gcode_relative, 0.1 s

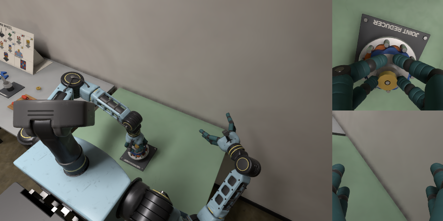R 517 -277 314, 66 72 -20, 72 -55 42, 112, tips 19 -66 131, 19 66 131, -19 66 131, -19 -66 131. L 353 46 96, 0 0 -100, -31 95 0, 6, tips 19 14 128, 19 -8 127, -19 -20 130, -19 20 130. Base. Camera -54 -334 997, 59 31 -75, 50 -87 3

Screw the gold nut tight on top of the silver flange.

T2 G91 G1 X2.2 Y-2.8 Z-0.3 A0.0 B0.0 C11.1 S41.9
T2 M100 (middle) 0.0 -1.7 0.0
T2 M100 (ring) 0.0 1.6 0.0
